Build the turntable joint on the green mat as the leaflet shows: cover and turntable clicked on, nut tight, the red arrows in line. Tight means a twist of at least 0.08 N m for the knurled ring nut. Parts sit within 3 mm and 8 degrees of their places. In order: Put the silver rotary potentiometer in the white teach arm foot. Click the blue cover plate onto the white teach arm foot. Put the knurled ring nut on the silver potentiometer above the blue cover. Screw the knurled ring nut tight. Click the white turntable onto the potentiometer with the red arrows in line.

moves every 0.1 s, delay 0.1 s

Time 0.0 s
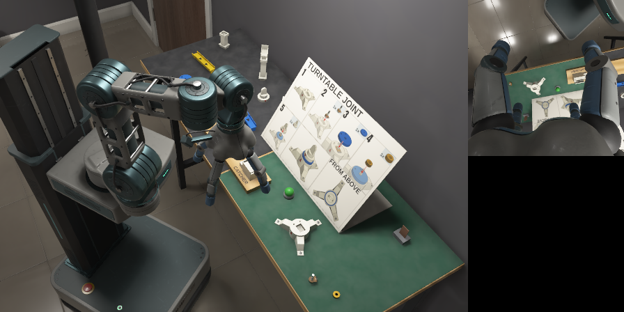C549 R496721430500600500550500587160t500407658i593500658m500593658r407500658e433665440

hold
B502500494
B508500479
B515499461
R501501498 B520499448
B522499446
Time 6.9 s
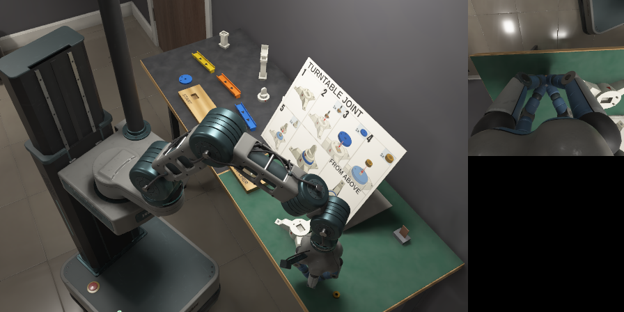C549 R549776391500600500532500595001t500491658i511500657m500511658r490500657e490680420

R499470500500510500500
R498461501500518500500
R497456505500524500500m500491495
R497456513500527500500t500506497i492500496m500490494r506500497
R496466528500529500500i491500496m500489494r507500497
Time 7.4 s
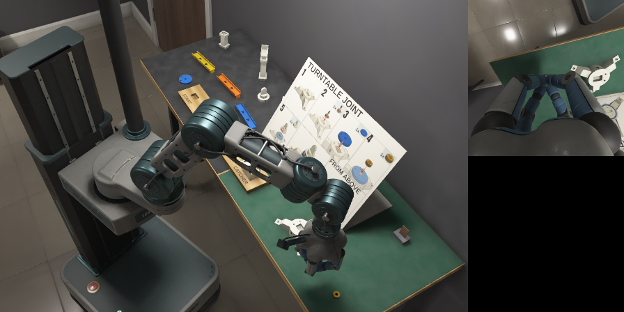C549 R548760392500600500554500584001t500491658i511500657m500511658r490500657e485676423

R496478541500529501500t500507497i491500495r508500496
R494489548500529501500
R493497549501529500500
R492508547501529500500
R493518543501528501500
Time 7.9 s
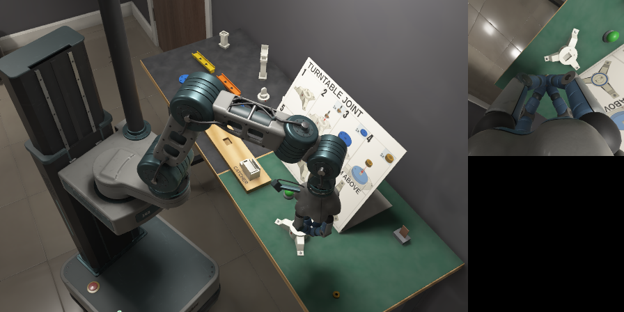C549 R545749412501600499589500546001t500491658i510500657m500511658r490500658e479669437

R495528532500526501500
R497534520500522500500e507501513
R498530509501513500500e509502507
R499521503501505500500e507502501
R500510499m501488494r507501497
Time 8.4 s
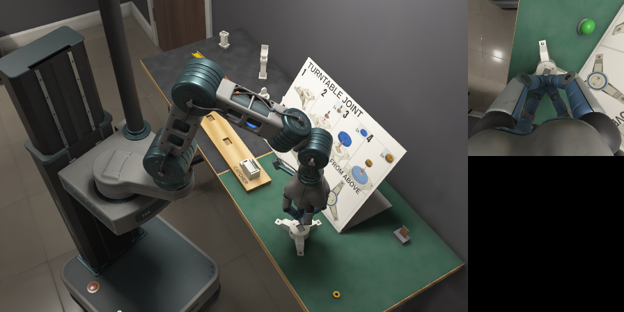C549 R543763427500600500600500506001t500491658i510500657m500511658r490500658e480669446

Rt500506497i492501496m501490494r505501497
Rt500505498i494501497m501491495r504501498
Ri494501497r504501498
Ri493501497r504501498
R500500500t500505497i493501497m501490495r505501498
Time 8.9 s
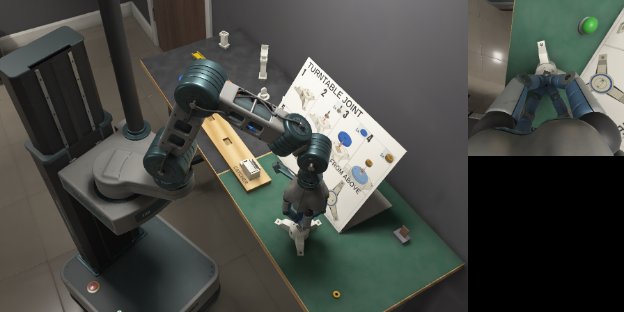C549 R543766427500600500600500505001t500491658i510500657m500511657r490500658e481669445

R500501501500501500500
R500503501
R500504500
R500504499
R500504499
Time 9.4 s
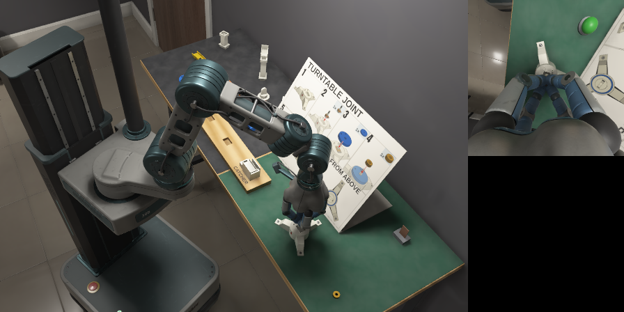C549 R543767427500600500600500505001t500491658i510500658m500511658r490500658e481669445

R500505500
R500504500
R500504500
R500505501
R500505501
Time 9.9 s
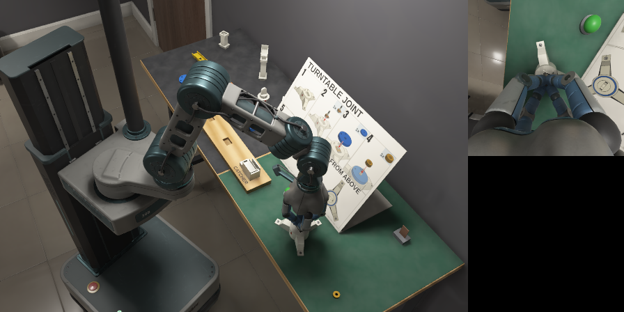C549 R543769427500600500600500505001t500491658i510500658m500511658r490500658e482670445

R500505500
hold
hold
Ri492501496m501490495r505501498
hold
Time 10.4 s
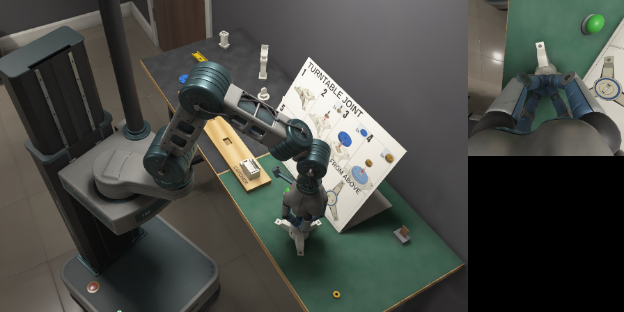C549 R543771427500600500600500505001t500491658i510500658m500511657r490500658e483670445

R500501500
Rt500504498i494501497m501493496r503501498
R500500500t500501499i498500499m500498499r501500499
Rt500499500i501500500m500501500r499500500
R500499499t500497500i503500500m500503500r497500500
R500497500t500495500i505500500m500505500r495500500
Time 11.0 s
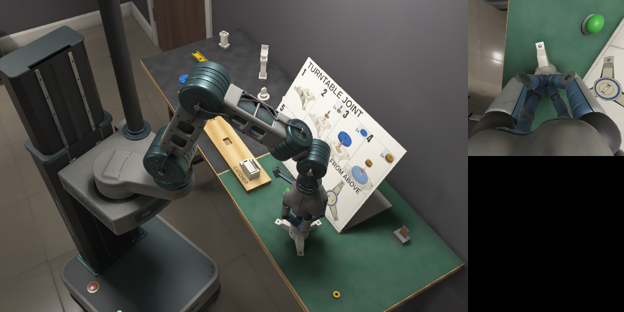C549 R543771427500600500600500505003t500490658i511500658m500512658r489500658e483670445

R500489500500499500500t500483499i516500499m500516499r485500499
R498481503500498500500t500474500i526500500m500526500r475500500
R492474514500496500500t500480500i524500500m500523500r475500500
R484471528500493500500t500486500
R477478541500490500500
